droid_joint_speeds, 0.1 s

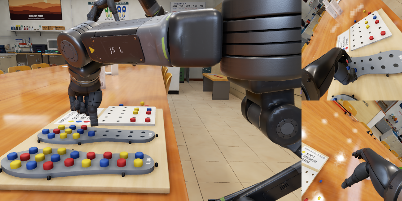R joints 112 27 -64 86 -113 102 -129, 582 -117 323, 0 0 -100, 100 0 0, 96, tips 15 -12 123, 21 106 124, 4 106 125, -13 107 122, -28 104 102. L joints 88 61 -81 94 108 -60 -43, 522 254 47, 0 0 -100, -36 93 0, 11, tips 17 -28 106, 18 -65 107, 6 -43 72, -10 -40 64, -22 -40 57. Torso joints 180. Camera 345 770 230, 6 -97 -22, -100 -6 1

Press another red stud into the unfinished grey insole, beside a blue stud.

[-0.01, 0.00, 0.00, 0.00, 0.00, 0.00, 0.00, 0.00, 0.000, 0.000, 0.000, 0.000, 0.000, 0.000, 0.000, 0.000, 0.000, 0.000, 0.000, 0.000, 0.000, 0.000, 0.000, 0.05, 0.05, -0.11, 0.62, -0.43, 0.27, 0.81, 0.88, 0.000, 0.000, 0.000, 0.000, 0.000, 0.000, 0.000, 0.000, 0.000, 0.000, 0.000, 0.000, 0.005, 0.005, 0.011, 0.002]
